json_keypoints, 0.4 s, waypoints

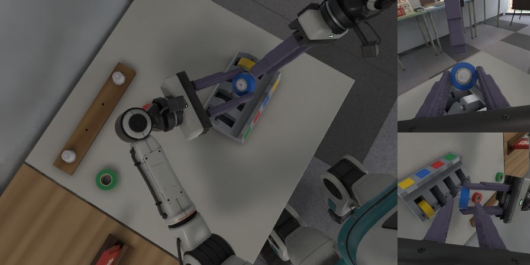R 477 25 173, 13 69 -72, 13 70 70, 38. L 485 75 134, -17 -92 -35, -98 18 0, 49. Base. Camera 335 297 971, 14 -10 -98, -60 -80 -1
{"right": {"points": [462.2, -57.3, 259.0, 473.7, 4.6, 152.7, 481.3, 45.7, 193.5]}, "left": {"points": [506.0, 185.6, 176.3, 451.7, 81.6, 133.7, 519.2, 69.0, 133.7]}, "base": [0.0, 0.0, 0.000]}

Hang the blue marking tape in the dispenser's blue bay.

{"right": {"points": [465.9, -34.6, 234.6, 477.4, 27.2, 128.3, 485.0, 68.3, 169.1]}, "left": {"points": [506.0, 186.1, 176.1, 456.7, 81.1, 133.5, 514.5, 70.4, 133.4]}, "base": [-0.1, 0.0, 0.000]}
